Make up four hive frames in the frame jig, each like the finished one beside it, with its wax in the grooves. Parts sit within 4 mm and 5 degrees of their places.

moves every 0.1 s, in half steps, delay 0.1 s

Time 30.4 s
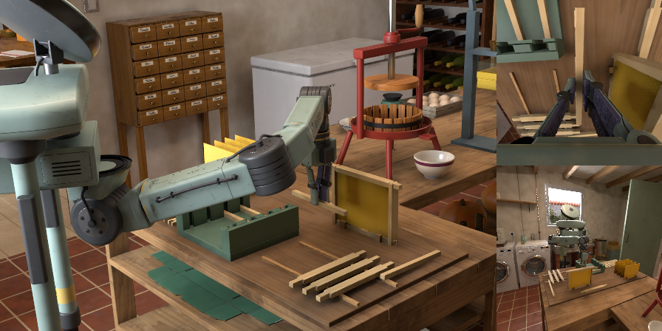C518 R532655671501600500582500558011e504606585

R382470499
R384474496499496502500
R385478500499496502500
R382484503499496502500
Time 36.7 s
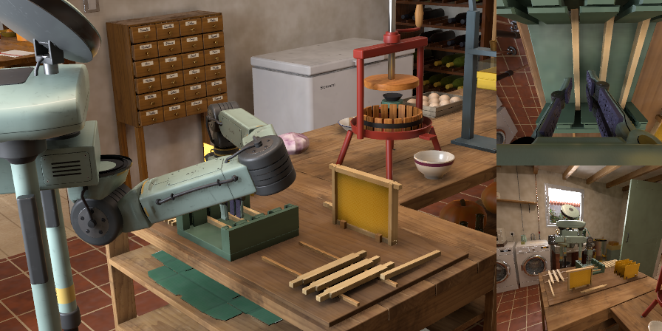C518 R485662671500600499582500557024e504606582

R599456461500538500500
R601468454498542499500
R604480451498546499500
R606490449498548499500
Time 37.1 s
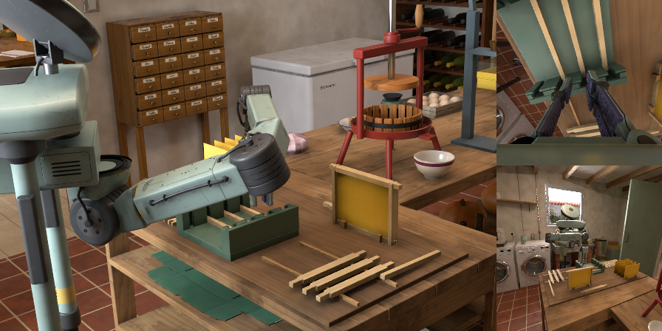C518 R504654664500600499594501535024e501604575

R607500446497550497500
R606508444497552497500
R606512442497554497500
R605512440498552499500
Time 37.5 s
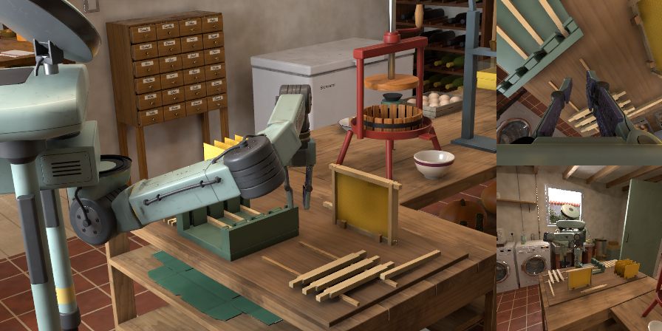C518 R529654650499600497600500493024e498604568

R602510444498550499500
R606510442497550497500
R606510442499546496500
R606510444499544496500
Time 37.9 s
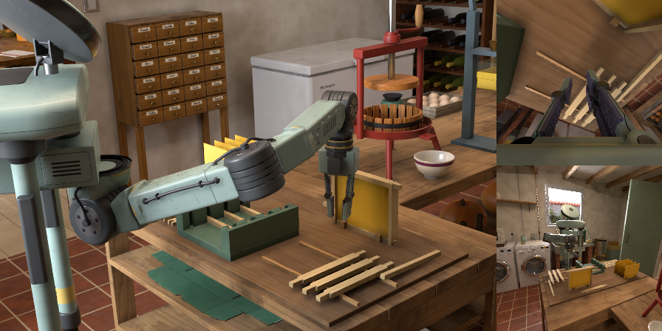C518 R552656638498600496590500457024e499605569

R609512446497542497500
R606518449497538497500
R599524449499536496500
R583532456499530496500
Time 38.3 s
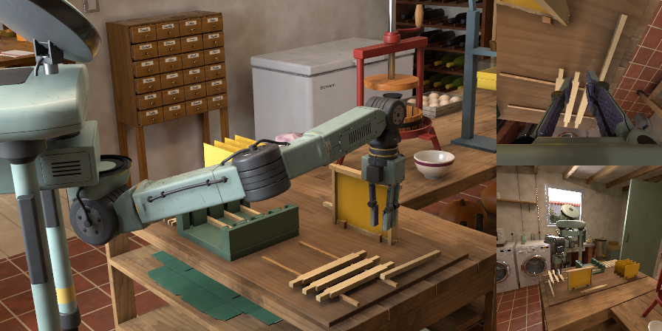C518 R574659625497600496573499432024e503610577

R560542469499520496500
R533544484497510497500
R513536496
R503524503499500498500
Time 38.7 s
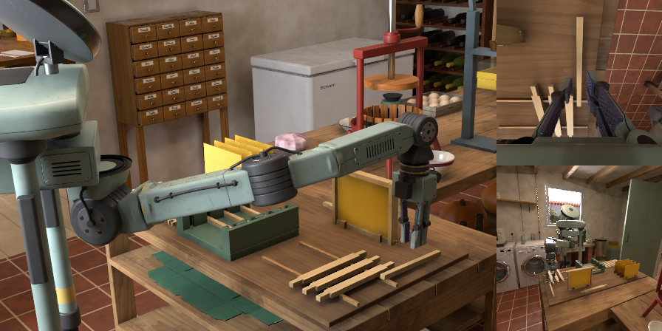C518 R585666619497600495563498422024e506614582

R501512504
hold
hold
hold
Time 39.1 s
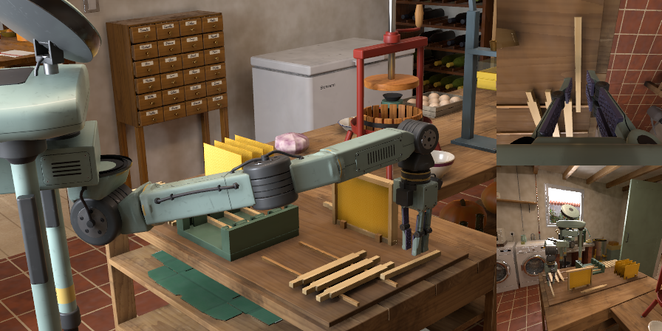C518 R585669619498600495563497422024e506616582

R500510500
R498522501
R498534501
R500540500
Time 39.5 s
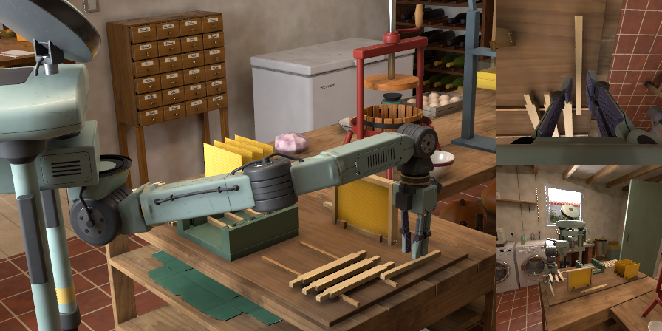C518 R585674619498600495563497423024e506617581

R500532500
R498524501
R498512499
R499506498
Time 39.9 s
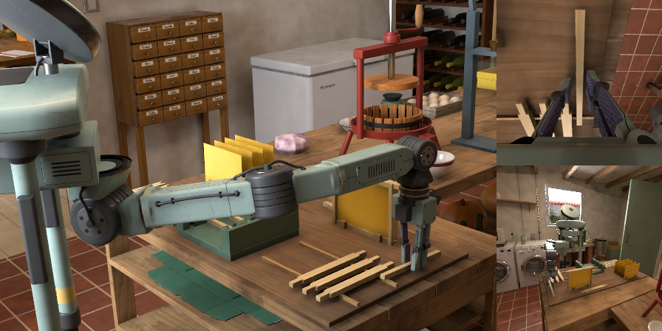C518 R585679619498600495563497423024e506620579

hold
hold
R500500500502500499476
hold
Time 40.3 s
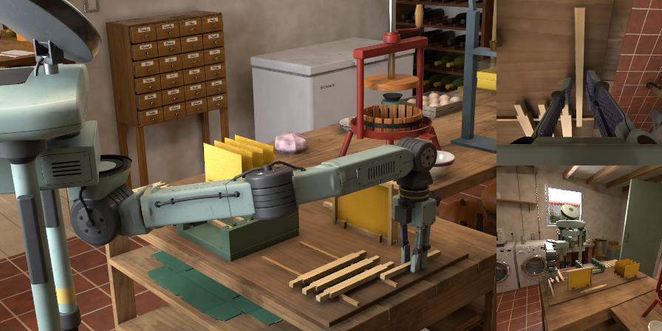C518 R585679619498600495563497422024e506620579

hold
hold
hold
hold
